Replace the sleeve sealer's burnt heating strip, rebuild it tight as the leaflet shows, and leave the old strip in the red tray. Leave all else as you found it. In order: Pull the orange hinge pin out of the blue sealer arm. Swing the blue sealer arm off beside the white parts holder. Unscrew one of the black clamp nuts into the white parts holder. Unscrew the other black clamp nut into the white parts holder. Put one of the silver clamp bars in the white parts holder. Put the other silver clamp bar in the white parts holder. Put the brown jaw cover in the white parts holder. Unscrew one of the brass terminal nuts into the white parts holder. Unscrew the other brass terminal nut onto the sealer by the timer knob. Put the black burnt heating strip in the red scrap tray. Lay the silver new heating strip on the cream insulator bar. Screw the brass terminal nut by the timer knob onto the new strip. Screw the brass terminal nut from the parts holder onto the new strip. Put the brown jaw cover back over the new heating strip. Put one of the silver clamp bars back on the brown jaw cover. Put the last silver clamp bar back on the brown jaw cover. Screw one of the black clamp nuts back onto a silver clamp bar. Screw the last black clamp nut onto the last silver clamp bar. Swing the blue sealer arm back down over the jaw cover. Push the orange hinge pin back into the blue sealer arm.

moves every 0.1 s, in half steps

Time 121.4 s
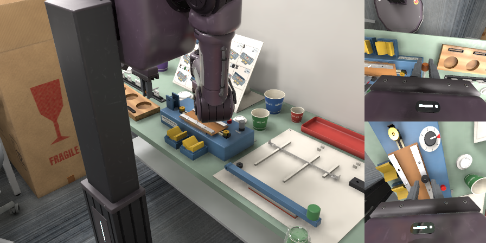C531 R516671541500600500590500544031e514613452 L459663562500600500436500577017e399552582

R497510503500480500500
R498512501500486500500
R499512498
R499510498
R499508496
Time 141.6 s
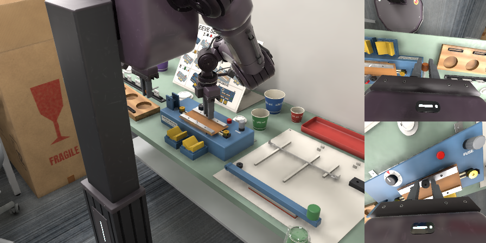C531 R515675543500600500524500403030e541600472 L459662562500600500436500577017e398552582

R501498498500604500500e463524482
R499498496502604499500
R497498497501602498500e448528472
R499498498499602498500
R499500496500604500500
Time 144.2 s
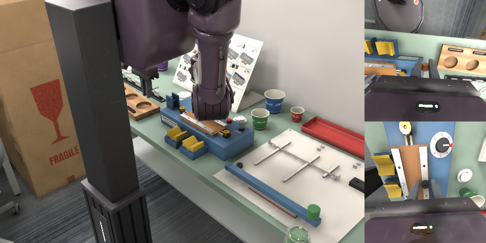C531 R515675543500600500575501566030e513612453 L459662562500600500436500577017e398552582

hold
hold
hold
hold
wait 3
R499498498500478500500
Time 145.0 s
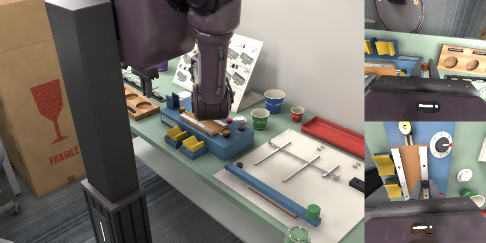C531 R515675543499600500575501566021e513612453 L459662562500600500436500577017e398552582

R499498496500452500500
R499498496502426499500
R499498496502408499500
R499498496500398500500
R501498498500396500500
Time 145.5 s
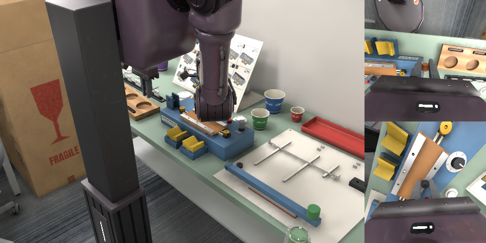C531 R515675543500600500512500599021e514613452 L459662562500600500436500577017e398552582

R501498498500396500500
R501498498500398500500
R499498498500398500500e516496518
R499498498500398500500
R499500498500398500500
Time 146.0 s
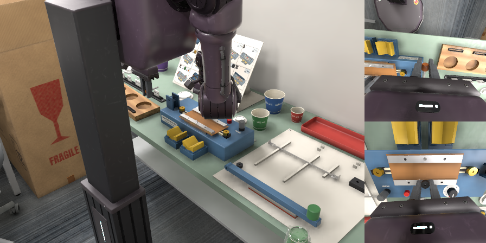C531 R515675543500600500424500564021e517612455 L459662562500600500436500577017e398552582

R499500498500396500500
R499500498500396500500
R499500498502398499500
R498500499502398499500
R498500499500396500500
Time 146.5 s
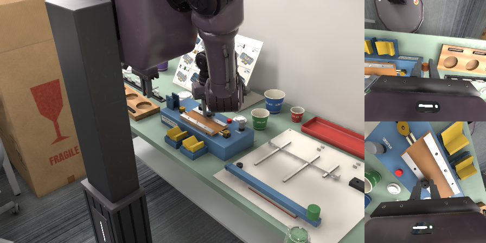C531 R515675543500600500404500471021e522610460 L459662562500600500436500577017e398552582

R498500499500396500500e540480536
R498500499500398500500e538482530
R498500499500398500500e522490516
R498500499500396500500e511496507
R497500497500396500500e503498503
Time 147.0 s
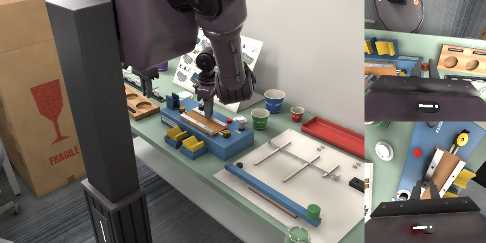C531 R515675543500600500472500404021e528607465 L459662562500600500436500577017e398552582

R497500497501398502500e502498501
R497500497501398502500e504498501
R497500497500396500500e502498501
R497500497500396500500e505498503
R499500496501398502500e506496505
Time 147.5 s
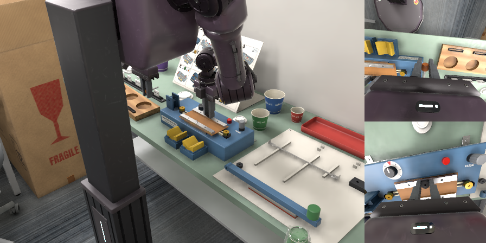C531 R515675543500600500565500424021e529607466 L459662562500600500436500577017e398552582

R499500496501398502500e506496505
R499500496500396500500e501498504
R499500498500396500500e511494509
R499502498500398500500
R499502498500398500500
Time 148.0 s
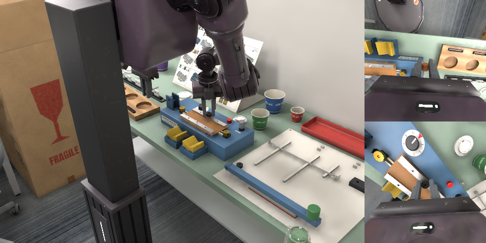C531 R515675543500600500599500513021e532605468 L459662562500600500436500577017e398552582

R499502496500400500500e538476522
R501502496500418500500
R501502496500442500500
R501502496500470500500
R501502496500490500500
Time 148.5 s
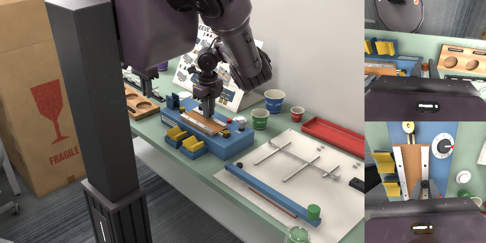C531 R515675543500600500571500570021e540601471 L459662562500600500436500577017e398552582

hold
hold
R499498498500500500500 L499494498
hold
hold
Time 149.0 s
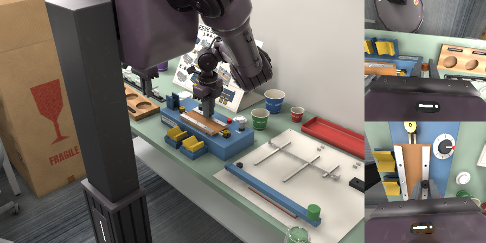C531 R515675543500600500569500572021e540601472 L459662562500600500436500577017e398552582

hold
R501498498500502500514
R501498498500502500509
hold
L501498496
hold
R499498496
hold
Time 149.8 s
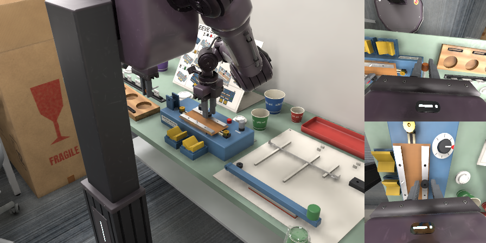C531 R515675543500600500570500571030e540601472 L459662562500600500436500577017e398552582

R497500497
hold
hold
hold
R499500498500524500500
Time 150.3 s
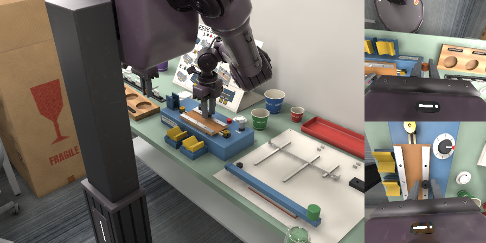C531 R515675543500600499572500570030e540601472 L459662562500600500436500577017e398552582

R499498498500548500500
R499498496500572500500
R501498498502594499500e465522481
R499498498502602499500e445530471
R501498496500604500500
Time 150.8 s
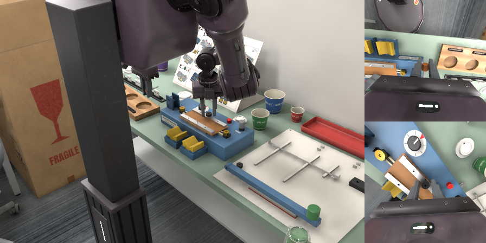C531 R515675543499600500600501497030e531606467 L459662562500600500436500577017e398552582

R501500496500604500500e454520472
R501500498499602498500
R501498496499602498500
R499498498501602498500
R499498496502604499500
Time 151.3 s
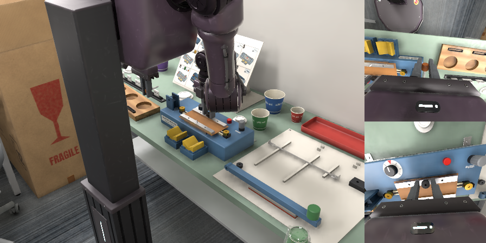C531 R515675543500600500552500414030e521611459 L459662562500600500436500577017e398552582

R499498496502604499500
R499498498500602500500
R499498498500602500500
R499500498499602498500
R501500498499602498500
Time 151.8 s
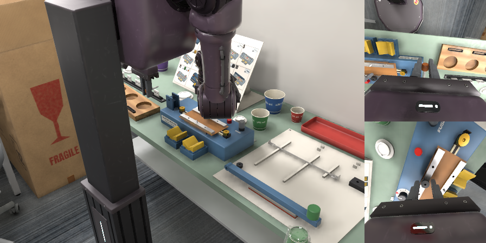C531 R515675543500600500457500410030e517612454 L459662562500600500436500577017e398552582

R501498498502602499500
R499498496502602499500
R499498496500604500500
R499500498500604500500
R499500498499602498500
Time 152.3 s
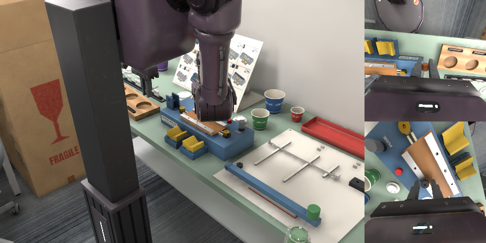C531 R515675543500600500401500488030e514613452 L459662562500600500436500577017e398552582

R501498496499602498500
R501498498500602500500
R501500498500602500500
R499498498500602500500e499498504
R499498498502602499500
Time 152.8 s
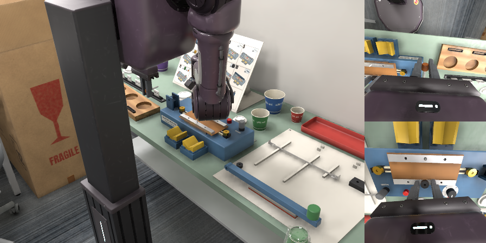C531 R515675543500600499428500569030e513612453 L459662562500600500436500577017e398552582

R501500496500604500500e501500502
R499498496500604500500
R501498498500604500500e501498504 L499498498
R499498498500602500500
R501498498500604500500e501500504
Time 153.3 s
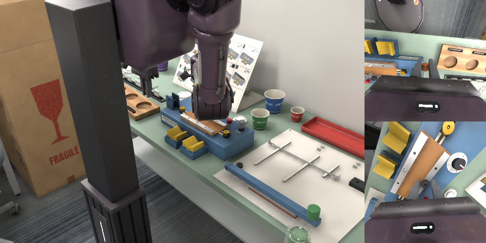C531 R516675543500600499518501598030e513612453 L459662562500600500436500577017e398552582

R499498498502600499500
R501500496500582500500e501500502
R497498497500558500500
R501498498499530498500
R499498498500510500500
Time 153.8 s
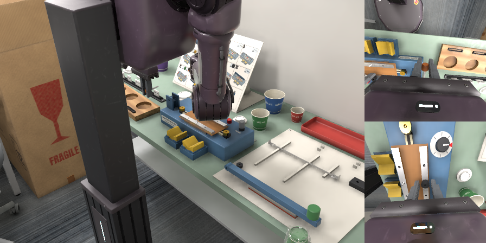C531 R515675543500600499575500566030e513613454 L459661562500600500436500577017e398552582

hold
hold
R501500498502500499470
hold
hold
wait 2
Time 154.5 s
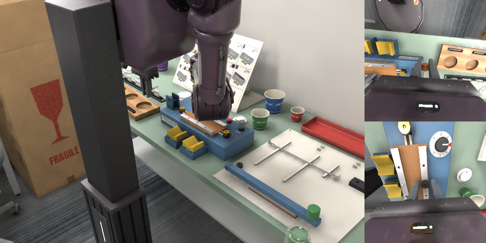C531 R515675543500600500575500566030e513613453 L459662562500600500436500577017e398552582

hold
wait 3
R499498498
hold
hold
R499498498500478500500
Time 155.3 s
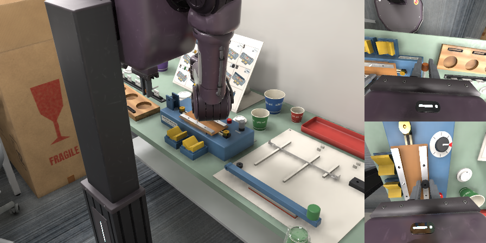C531 R515675543500600500575500566021e513613453 L459662562500600500436500577017e398552582

R499498498500452500500
R499498498500426500500
R499498498500406500500
R499498498500398500500
R499498498500396500500
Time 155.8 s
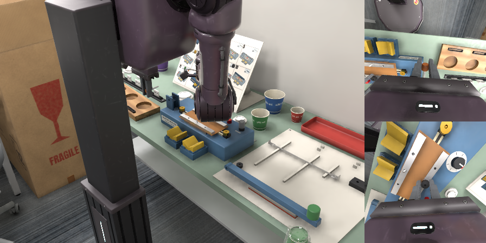C531 R515675543500600500512500599021e514613452 L459661562500600500436500577017e398552582

R499498498500396500500
R499498498500398500500
R499498498500398500500
R499498498500398500500
R499498498500398500500e515494523
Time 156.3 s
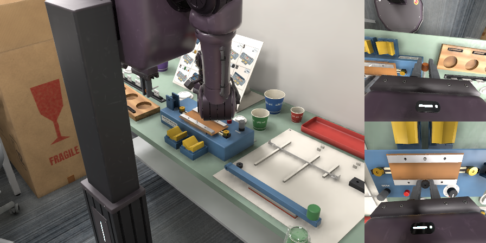C531 R516675543500600500430500572021e516613453 L459662562500600500436500577017e398552582

R499498498500396500500
R499498498500396500500
R499498498500398500500
R499498498500398500500
R499498498502396499500
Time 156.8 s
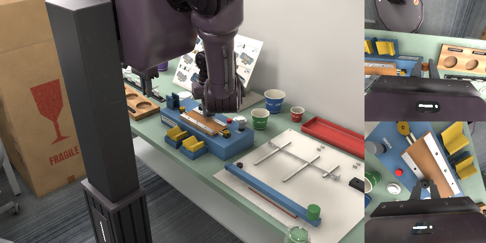C531 R515675543500600500404500471021e521611459 L459662562500600500436500577017e398552582

R499500498502396499500
R499498498500398500500
R499500496500398500500e531484526
R497500497500396500500e522488516
R497500497500396500500e507494508
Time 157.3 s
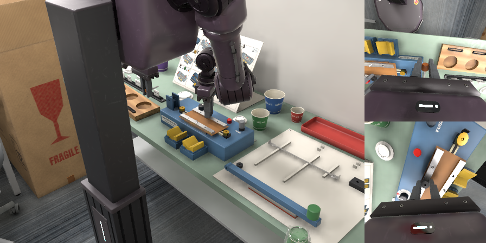C531 R515675543500600500472500404021e528607465 L459661562500600500436500577017e398551582

R498500499500396500500e504498505
R498500499500398500500e504498505
R499500498500398500500e503498503
R499500498501396502500e503498503
R499500496501398502500e501498504
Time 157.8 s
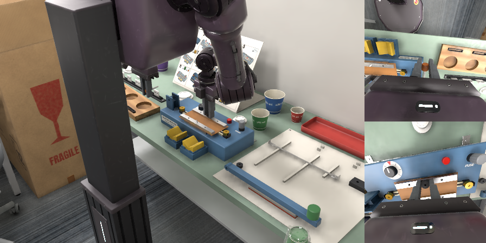C531 R515675543500600500557500418021e529607465 L459661562500600500436500577017e398551582

R499500496500398500500e499500502
R499500498500396500500e503498503
R499500496500396500500e501498504
R499500496500398500500e498500501
R499500496500398500500e498498501
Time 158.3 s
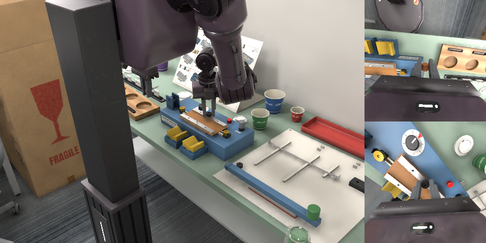C531 R515675543500600500599500513021e529607465 L459662562500600500436500577017e398552582

R499500496500400500500
R499500498500418500500e525486520
R499500498500442500500
R499500496500470500500
R499500496500490500500
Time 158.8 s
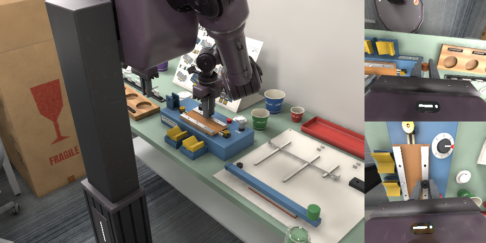C531 R515675543500600500571500571021e533605468 L459662562500600500436500577017e398552582

hold
hold
R499496498
hold
R499496498
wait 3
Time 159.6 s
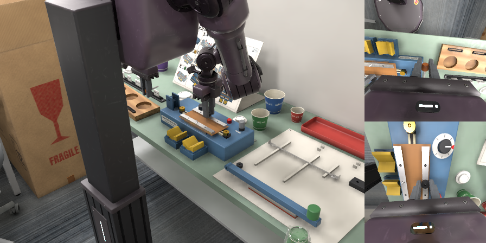C531 R515675543500600500570500571021e533605468 L459661562500600500436500577017e398552582

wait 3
R499496496
R499494496
R499492496
R501490498
R499490498
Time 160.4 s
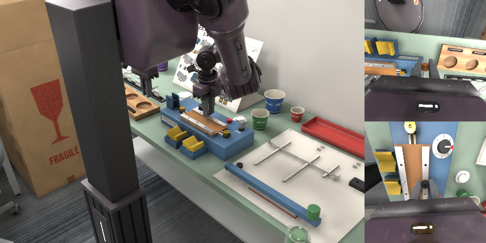C531 R515673543500600500570500571021e532605468 L459662562500600500436500577017e398552582

R499490498
R499490498
R501492496
hold
hold
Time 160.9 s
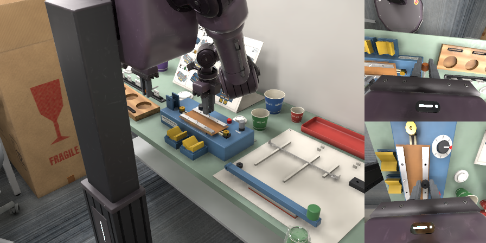C531 R515671543500600500570500571021e531605469 L459662562500600500436500577017e398552582

R504498493500506500500
R509496487500514500500e486508488
R514498479500520500500e472516475
R517498474500526500500e467520468
R523498466500536500500e464520463
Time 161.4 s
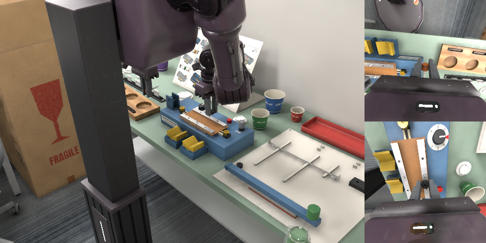C531 R518671539500600500580501560021e526608464 L459662562500600500436500577017e398552582

R530498460500542500500e457522455
R533500450499548498500e455522442
R533500442499552498500
R529498439499550498500e468514435
R525498438500548500500
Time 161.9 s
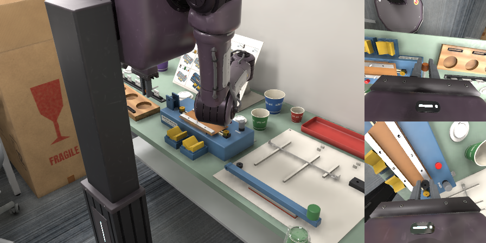C531 R526671526500600499598500518021e514614447 L459662562500600500436500577017e398552582

R521496437502548499500
R521496437502548499500
R521498437500548500500
R521498437498548501500
R521498437499546498500
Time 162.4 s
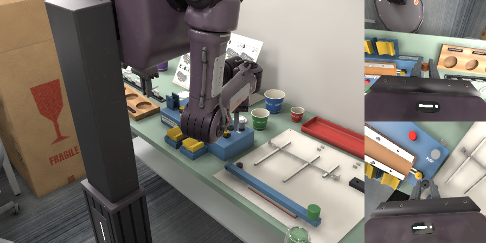C531 R532671509499600500596501472021e506614432 L459662562500600500436500577017e398552582

R521498437499546498500
R523498437500548500500
R523498437500548500500
R523502439500544500500
R524510441500538500500
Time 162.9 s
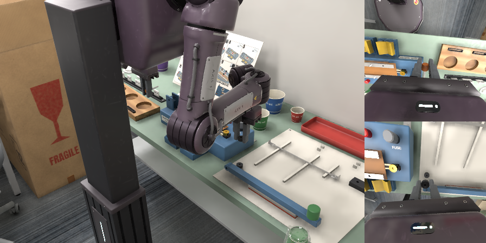C531 R539670492500600500574500433021e500611419 L459661562500600500436500577017e398552582

R522526449500526500500
R523542460500514500500
R520552469500506500500
R516554478
R510550486
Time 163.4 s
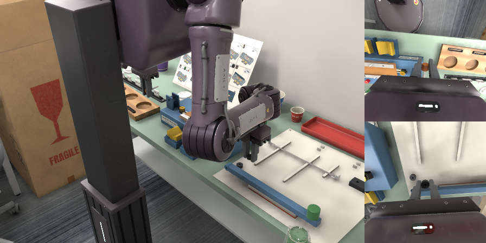C531 R544682483500600500565500424021e511609408 L459661562500600500436500577017e398552582

R504544493
R499536496
R499528498
R499520496
R499514498
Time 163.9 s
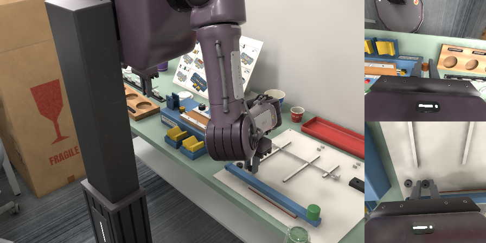C531 R545692482500600500565500424021e520607405 L459662562500600500436500577017e398551582

hold
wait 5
R499500498
hold
hold
R499500498
